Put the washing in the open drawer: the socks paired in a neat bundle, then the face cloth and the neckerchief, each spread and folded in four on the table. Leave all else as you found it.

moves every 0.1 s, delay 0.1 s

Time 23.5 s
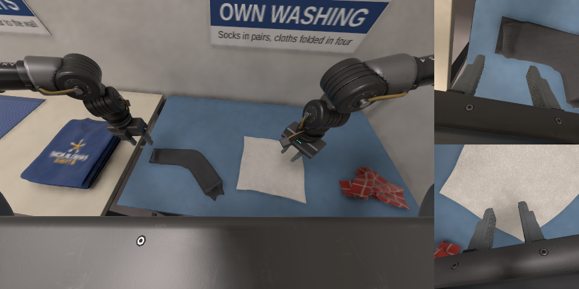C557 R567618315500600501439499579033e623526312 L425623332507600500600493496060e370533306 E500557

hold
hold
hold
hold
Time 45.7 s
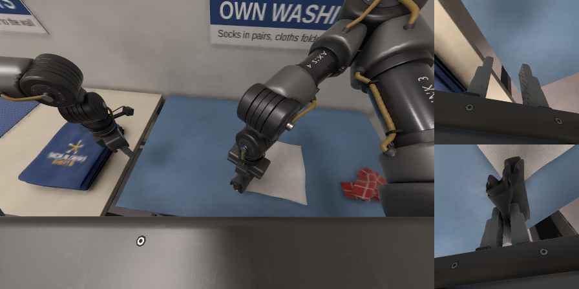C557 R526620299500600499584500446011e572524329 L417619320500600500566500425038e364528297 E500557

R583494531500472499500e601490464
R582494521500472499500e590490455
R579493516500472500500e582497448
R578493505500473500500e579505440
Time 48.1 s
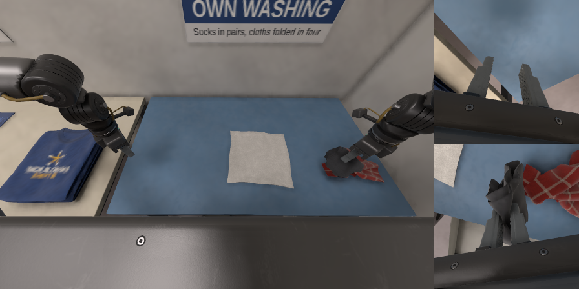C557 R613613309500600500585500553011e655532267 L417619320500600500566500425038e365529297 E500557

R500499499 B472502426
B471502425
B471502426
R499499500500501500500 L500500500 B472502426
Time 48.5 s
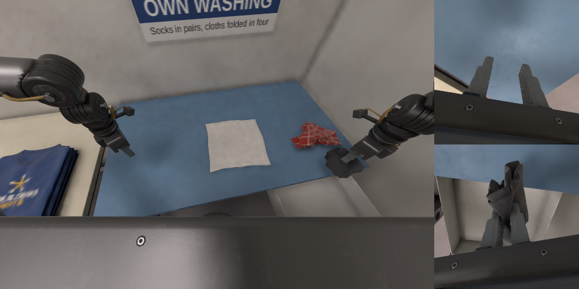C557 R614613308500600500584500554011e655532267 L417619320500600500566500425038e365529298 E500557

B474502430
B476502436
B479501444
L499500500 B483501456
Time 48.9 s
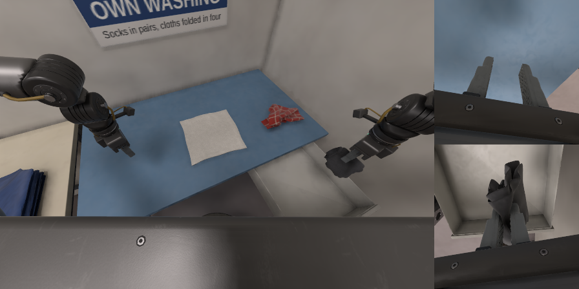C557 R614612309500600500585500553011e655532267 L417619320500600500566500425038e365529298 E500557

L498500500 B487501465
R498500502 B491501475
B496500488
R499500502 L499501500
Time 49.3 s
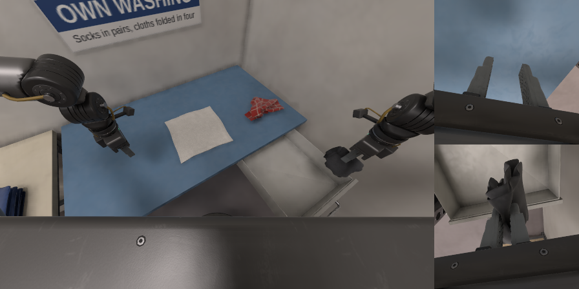C557 R614612309500600500585500553011e655532267 L417619320500600500566500425038e365529298 E500557

hold
hold
hold
hold
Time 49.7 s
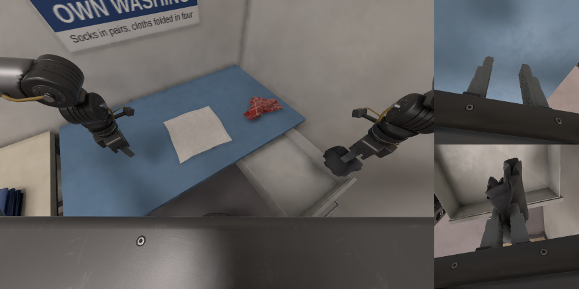C557 R613612309500600500585500553011e655532267 L417619320500600500566500425038e365529297 E500557

hold
hold
hold
hold
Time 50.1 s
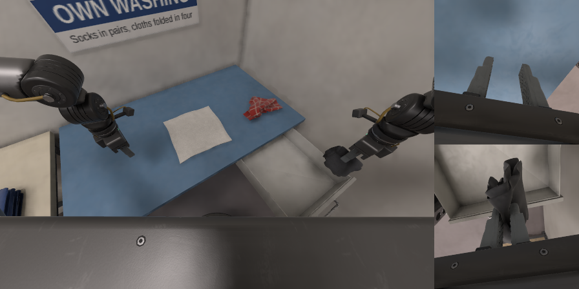C557 R613613309500600500585500553011e655532267 L417619320500600500566500425038e364529297 E500557

hold
hold
R507500505
R515500512
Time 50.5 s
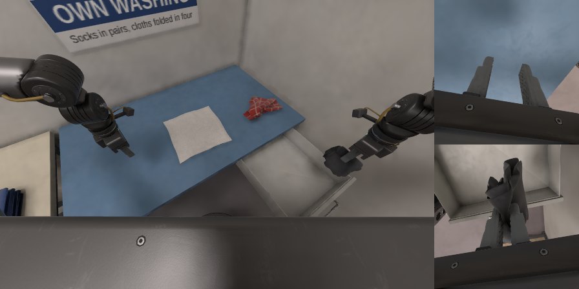C557 R614612309500600500585500553011e655532267 L417619320500600500566500425038e365529298 E500557

R527501523
R536503530
R538510531
R532520526
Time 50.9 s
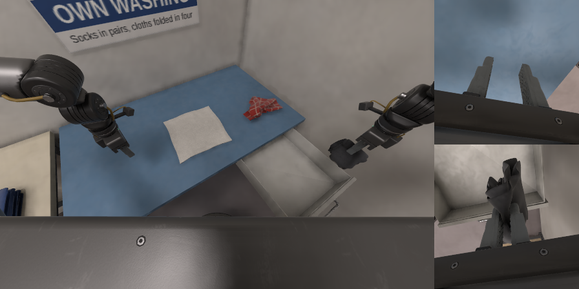C557 R625613319499600499585501553011e655533268 L417619320500600500566500425038e364529298 E500557

R521535517501499499500
R510547508e498512510
R504555503e498518511
R502558501e498527511
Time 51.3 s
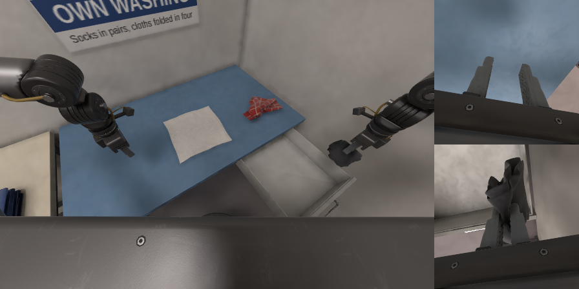C557 R632628325500600499584500554011e654536272 L417619320500600500566500425038e365529298 E500557

R501558500e499534509
R500558500e496535509
R497555499
R493548497
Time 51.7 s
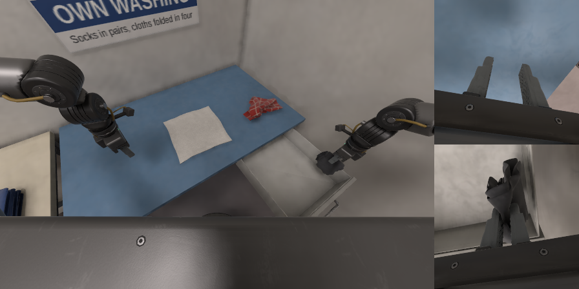C557 R633652325500600499584500554011e652548277 L417619320500600500566500425038e364529298 E500557

R487538492
R480530488
R476525485
R475524484
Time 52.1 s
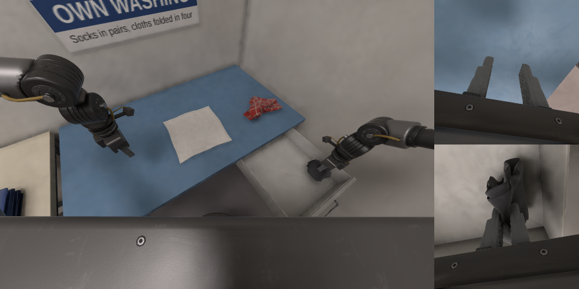C557 R627667321500600500584500554011e650556281 L417619320500600500566500425038e365529297 E500557

R478523485
R482522488
R487517492
R491512495500500500515
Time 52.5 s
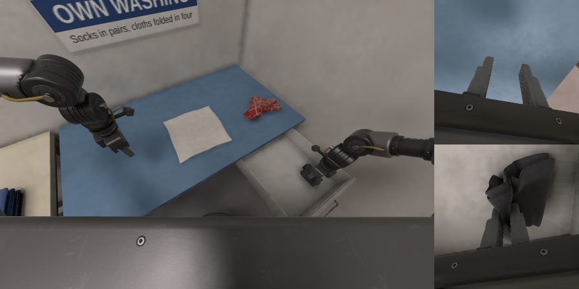C557 R619676316500600500584500554011e648562283 L417619320500600500566500425038e365529297 E500557

R494506496
R494502496500500500532
R494500496
R495500497
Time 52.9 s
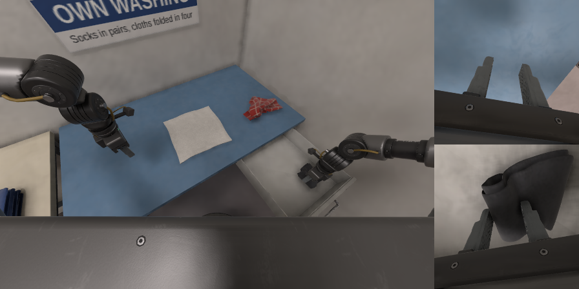C557 R616678314500600500584500554043e647564284 L417619320500600500566500425038e365529297 E500557

R497500498
hold
hold
hold
R496498498 L508501506500502500504
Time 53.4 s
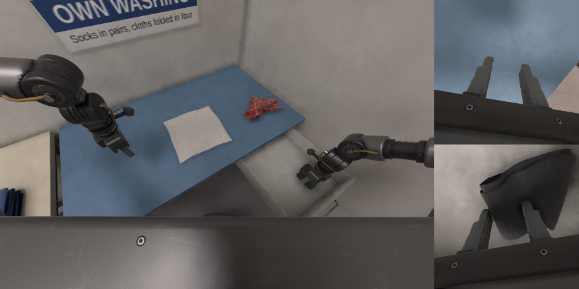C557 R615678314500600500584500554043e647564284 L417619320500600500566500425038e365529297 E500557

R493494495 L518501513499505500500
R491484494e502491499 L533503524499509500500
R491473494e505484496 L545504533498512500500
R494459496e508476492 L554504539498514499500
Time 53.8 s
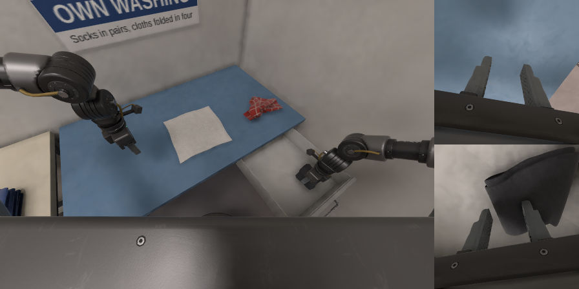C557 R613675312500600500584499554043e648563284 L423620325500600499561499421042e371528305 E500557

R497449497 L558504542498515499500
R498443499 L557504542499516499500
R496441501499499500500 L557505543499516499504
R487443507499495500500 L555505542499515498500
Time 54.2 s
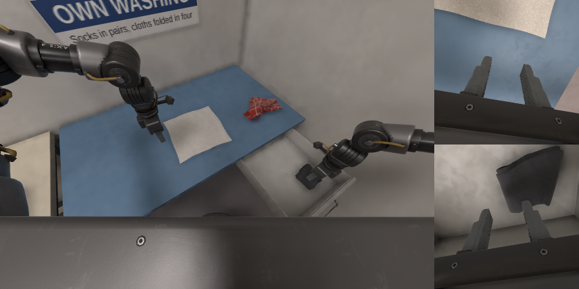C557 R611657311500600501584499554043e651553279 L445622341500600496543496410042e394529321 E500557

R476448514498491500500 L551505539499514498500
R463454521498485500500e478474537 L539504531499511499497
R451460527498480500500e467467550 L526504521500508499500
R443469531498476500500e455466558 L512502511
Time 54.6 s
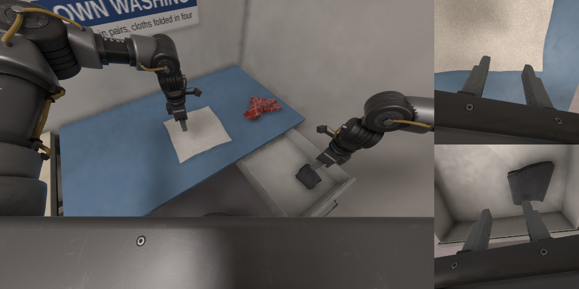C557 R602636316500600500577500564043e648543285 L465623356501600493525493403046e417531329 E500557

R439479533498475499500e447474559
R437490536498474500500e443485556 Le501495499
R436497538498474501500
R436501538498473501500
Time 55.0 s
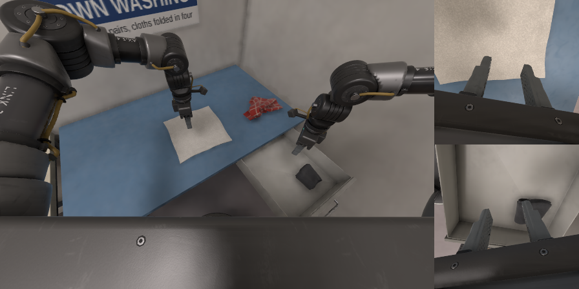C557 R579626329501600497551502586043e629533308 L469624359502600494522493403043e422531330 E500557

R436501537499473501500
R436499538499473501500
R437498538499474501500
R440496537499475501500e431496521
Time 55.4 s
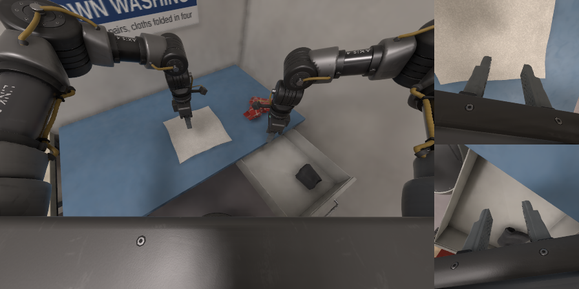C557 R553626344501600495516505599043e602532324 L469624359502600494522494403043e422530330 E500557

R445495535499476502500e435493514
R457494528500481502500e448495508
R471496518500488501500
R486497509500494501500
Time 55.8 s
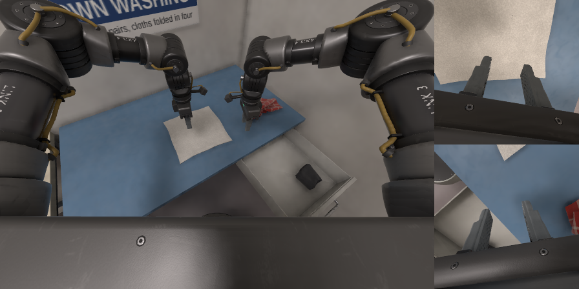C557 R531625358502600493483507598043e577531330 L469624359502600494522494403043e422530330 E500557

hold
hold
hold
L500500500
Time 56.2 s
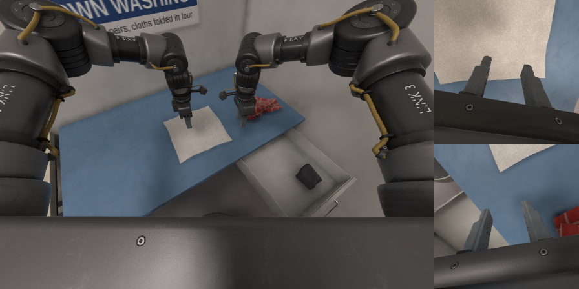C557 R527624360501600493478507597043e572530331 L469624359502600494522494403043e422530330 E500557

B504500504
B515500514
B529501528
R498503504 L498503504 B542502541
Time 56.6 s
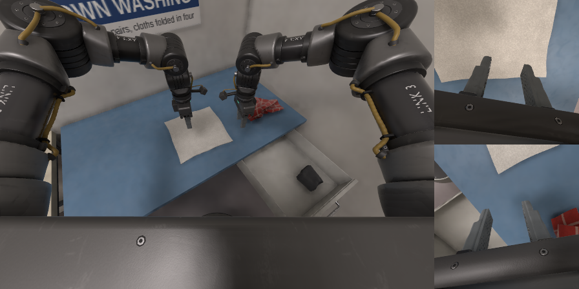C556 R527623361501600494478506597043e572531333 L469623359502600494522494403043e421530332 E500557

R496503505 B551502549
B554502551
L499500500 B551502550
B545502544
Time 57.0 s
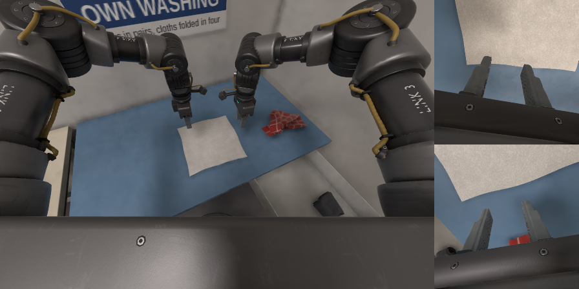C557 R527624360501600493478507597043e572530330 L469624358502600493522493403043e422530329 E500557

B533501532
B517501516
R503498496 L503498497
R504497495501500500500
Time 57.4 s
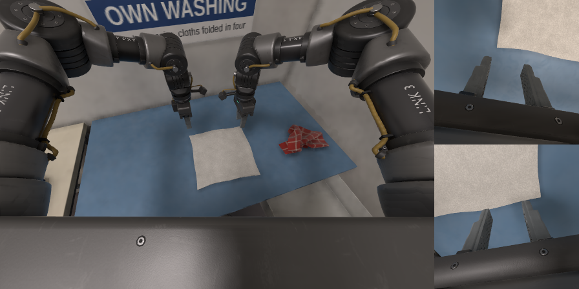C557 R527624360501600493478508597043e572530329 L469624358502600493522493403043e422530328 E500557

hold
R500500500
L498502503
hold
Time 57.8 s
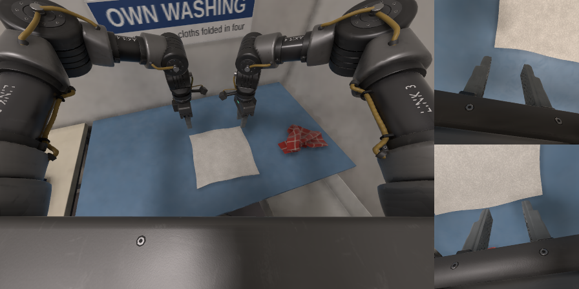C557 R527624361501600494478506597043e572530332 L469623359502600494522494403043e421530331 E500557

hold
hold
hold
hold
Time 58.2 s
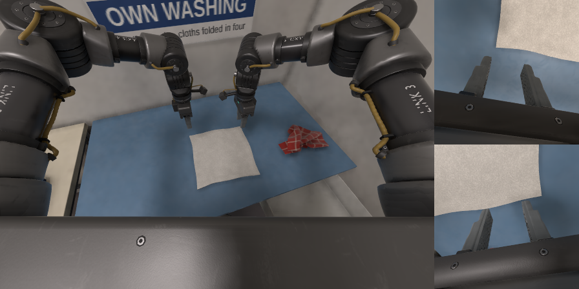C557 R527624360501600493478507597043e572530331 L469624359502600494522494403043e422530330 E500557

R500502502 L499502501
R501507508 L499507501
R503514515 L499514502
R504524527 L498524504
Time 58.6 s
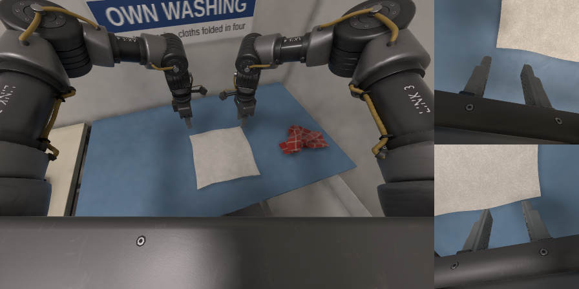C557 R528625361501600493478507597043e572531331 L469625359502600494522493403043e422531330 E500557

R505531536 L497531507
R504530533 L497530507
R503522525 L499522504
R502510512 L500510501500500500500
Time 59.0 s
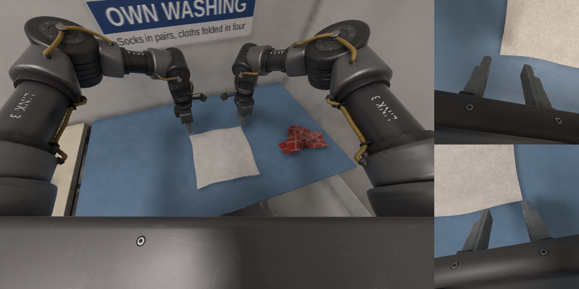C557 R529636373501600493478507597043e563541332 L468635361502600493522493403043e424538331 E500557

R501503504
R500500500
hold
hold
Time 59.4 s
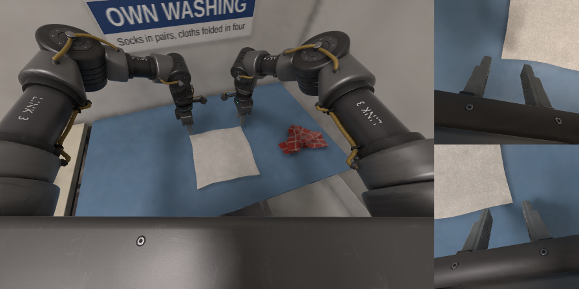C557 R530638377501600493478507597043e559544333 L468638362502600493522493403043e424540332 E500557

R499508499 L500508500
R499516497 L502516499
R499525495 L503525498
R499528495 L503528498
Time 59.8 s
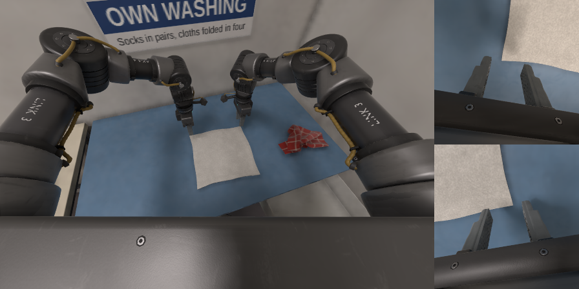C557 R530642376501600493478507597043e559546333 L468641362502600493522493403043e425543332 E500557

R499526496 L502525498
R499518498 L500518499
R500511500 L500511499
R500507500 L500507499
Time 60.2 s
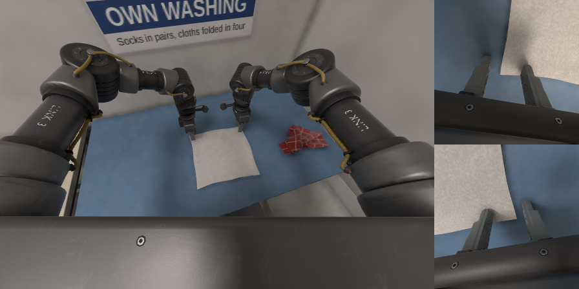C557 R529651374501600493478507597043e558552332 L469651361501600493522493403043e427549332 E500557

L500503500
R500505500500500500495 L500503500500500500495
R501505499 L500503499
R501505497499500500485 L501503497499500500485
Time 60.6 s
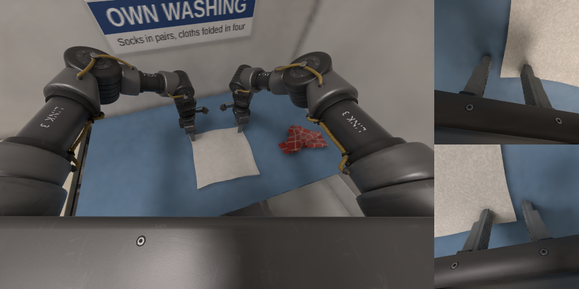C557 R529652375501600494478506597043e558553333 L469652361502600494522494403042e427550333 E500557

R502505495 L501503496
R502505496500500500490 L501503496500500500490
R502505495 L501503495
R502505496500500500491 L500503496500500500491
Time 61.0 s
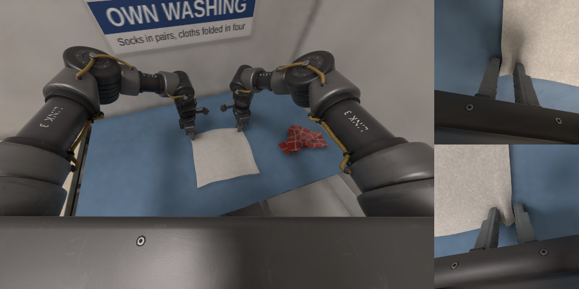C557 R529652374501600493478507597018e559553333 L469652360502600493522493403018e427550333 E500557

R502505495 L500503495
R502505496500500500495 L500504496500500501495
R502505495 L501503496
R502505495 L501504496
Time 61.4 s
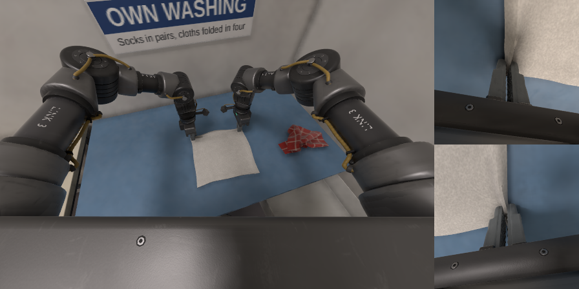C557 R530652372501600494478507597004e561552333 L470652358502600493522493403004e426550333 E500557

hold
hold
hold
R501500496500500500500 L500499497500500500500
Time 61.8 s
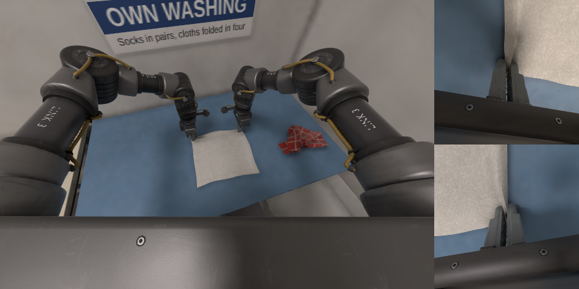C557 R530652371501600494478506597004e563552333 L470652357501600494522494403004e426550333 E500557

R502494493501500500500 L501492493501500500500
R504484489503500501500 L502482489503499500500
R505473486504500501500 L503472485504499501500
R506466479504500501500 L504467479503500501500
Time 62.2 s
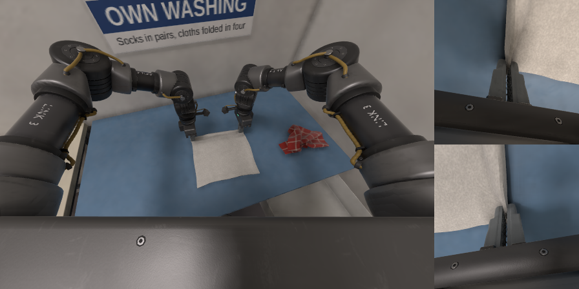C557 R531648367501600496478504598004e568548332 L471647353501600496522496403004e423547331 E500557

R506465474 L505466474503500501500
R508468467501500500500 L506469467
R509473462 L508474461e499477497
R510480457500500500500 L510481456e503485499
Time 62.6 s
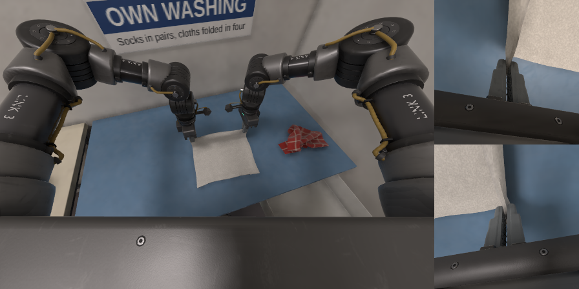C557 R534635356500600500478500598004e580538331 L473634342500600500522500403004e420538331 E500557

R511488453 L511488452e509490500
R511498451 L511498451e513500502
R511508450 L511508451e520508503
R510516454 L511517455
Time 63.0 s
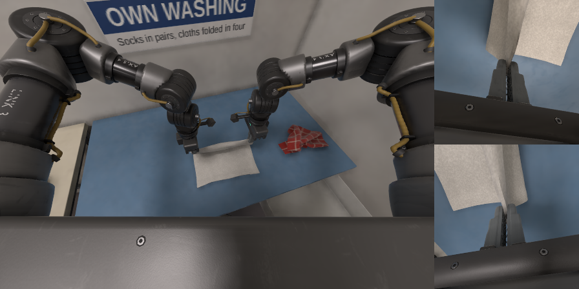C557 R538631338500600500478500598004e590533329 L477631324500600500522500403004e422534331 E500557

R509523459 L509523460
R508527467 L507526467
R507527474 L506526475
R505525481 L504525481
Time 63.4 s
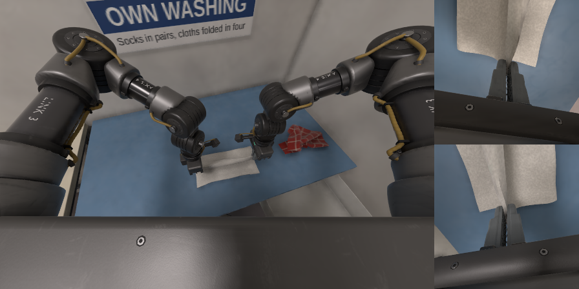C557 R541640323500600500478500598004e594540328 L481639308500600500522500403004e431542332 E500557

R503523485 L503523485
R502518489 L502518490
R502512492500500500517 L501512493500500500517
R502506494 L501506494
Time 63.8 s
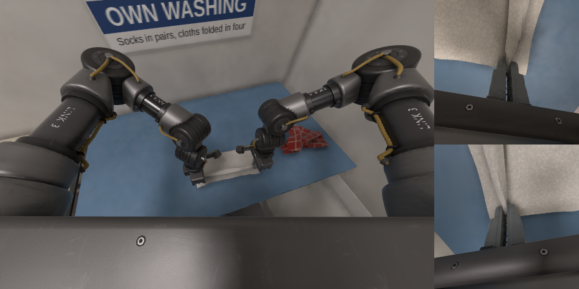C557 R542648317500600500478500598004e594548328 L482648303500600499522499403004e436551333 E500557

R501502494500500500530 L501502494500500500531
R501500493 L501500493
R501500493 L501499493
R501500496
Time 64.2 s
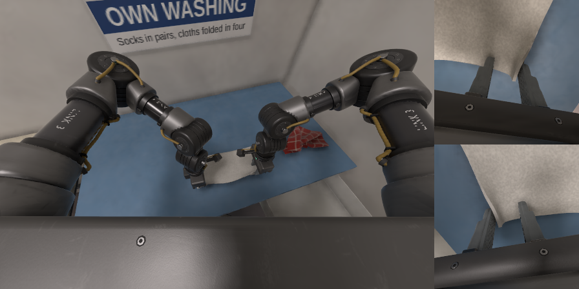C557 R543649314500600499478501598034e594550328 L482649300500600499522499403035e438553333 E500557

hold
L500500500
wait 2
L501500495
L502498491
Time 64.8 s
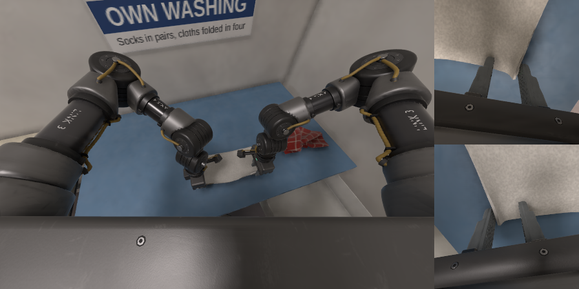C557 R543649314500600499478501598034e594550328 L482649300500600499522499403035e439553332 E500557

L503492486
R501500499 L504483484500499500504
R501499495 L501473491500496500500
R502498491e498496501 L497467502499490499500e492465500
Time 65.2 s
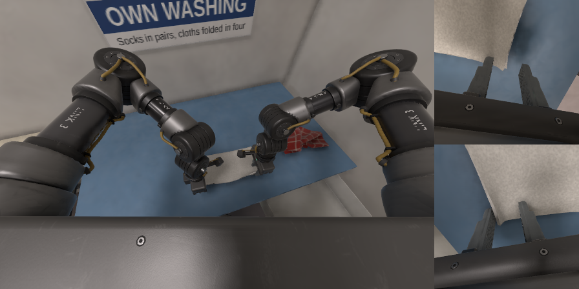C557 R543649313500600499478501598034e594550328 L484644294500600499523499403039e443551332 E500557

R503492487 L491468518497480498500
R502483485501501500505 L486473530496472497500
R495472487501504500500 L482480539494466497500
R484463494502510500500 L481486541493464498504
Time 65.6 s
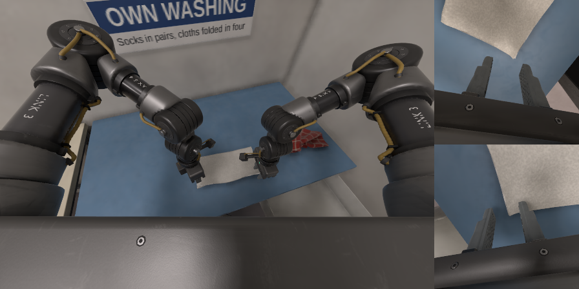C557 R544645308500600500479500598036e594547329 L480632302504600496551495414039e432539332 E500557

R467462500503519500500 L481490542493462499500
R451467505505527501503 L481493542493462499506
R440477508506533501500e430472505 L481495542492463499500
R436486510507537502503e425481500 L481495542492463500500
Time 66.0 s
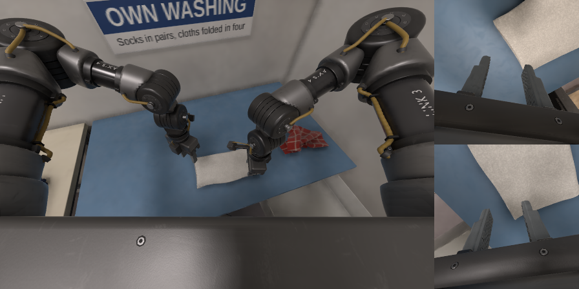C557 R530631309500600506508494600042e579534331 L472628319510599489587486452046e411537329 E500557

R434492510508538504500e427489496 L481494543491463501500
R435495509508537505503e433494492 L482494541491464502504
R435496510508537506500 L483493540491465502500
R434495510508538507500 L484492537491467502500
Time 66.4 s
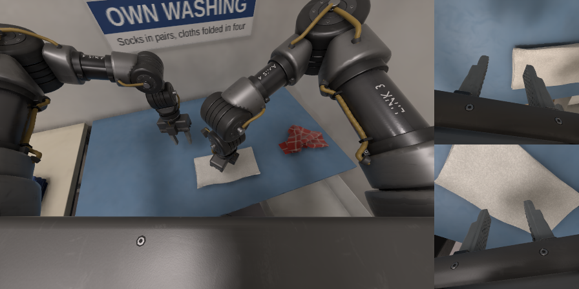C557 R504627313501599516557486581048e551528329 L465626336516597483599485503050e401537326 E500557

R436494509508536508500 L487493529492475502500
R441492509508533508500e449496479 L491495519495483502500
R456493507506525507500 L497498509498492501500
R471494505505517506505e478509491 L499499503
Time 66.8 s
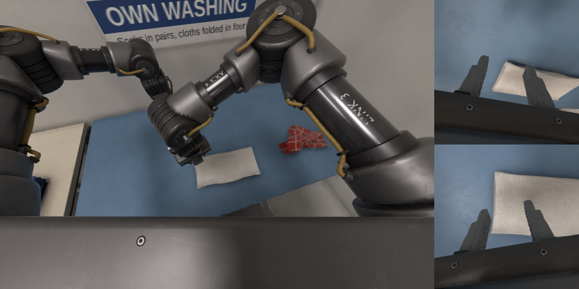C557 R479625316501597526589487544048e527528322 L460624347520596479593489536050e401538325 E500557

R486497503503508503500e491513498 L501500500
hold
R500500501500500500497
hold
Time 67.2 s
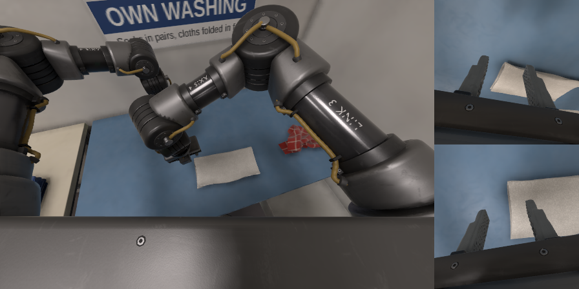C557 R473624317501596529593489534053e521531320 L460624347520596479593489536050e400538325 E500557

hold
hold
hold
B499500499
B490500492
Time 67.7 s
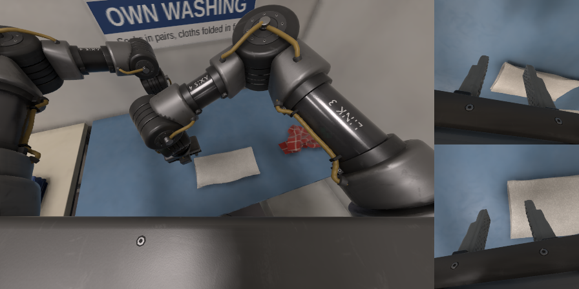C557 R473624317501596529593489534050e521531320 L460624347520596479593489536050e400538325 E500557

B475500480
B461501473
R502497495501501501500 B455501472
B458500474
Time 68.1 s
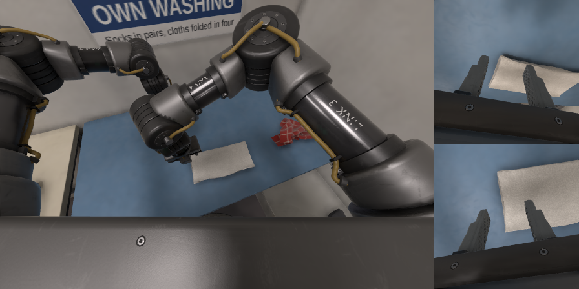C557 R473624316501596528593489534050e522531318 L460624346520596478593489536050e400538323 E500557

R499500499 B470500483
B487499494
hold
hold
